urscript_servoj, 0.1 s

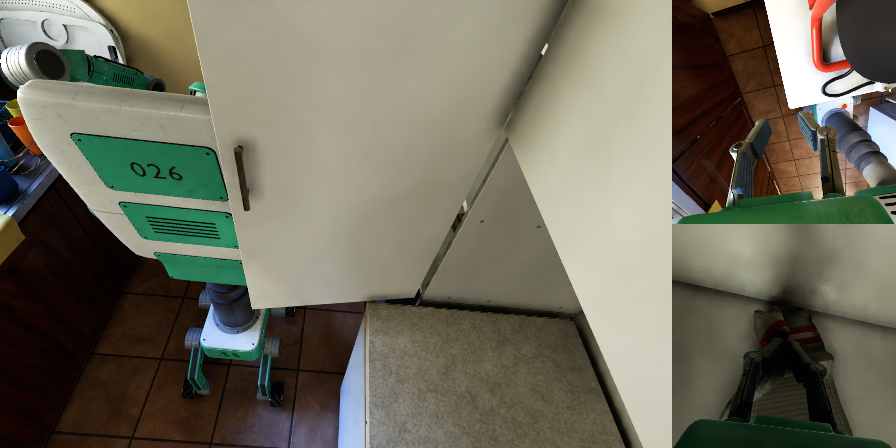R joints 138 55 -60 49 -17 -15 -140, 228 -1102 922, 0 -83 -56, -100 0 0, 4. L joints 168 16 13 121 -23 -53 24, 390 276 960, 0 0 -100, 0 -100 0, 36. Torso joints 166. Base. Camera -664 -347 1816, 65 -2 -76, 6 -99 8
servoj([2.4034, 0.9653, -1.0472, 0.8475, -0.2979, -0.2662, -2.4485]) # right
rq_move(246) # right
servoj([2.9387, 0.2856, 0.2191, 2.1098, -0.3986, -0.9247, 0.4118]) # left
rq_move(177) # left
set_torso([0.166])
set_base([0.000, 0.000, 0.0000])

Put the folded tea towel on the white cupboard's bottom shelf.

servoj([2.4538, 0.9894, -1.0591, 0.8566, -0.3124, -0.2689, -2.4817]) # right
rq_move(255) # right
set_base([0.000, 0.000, -0.0001])
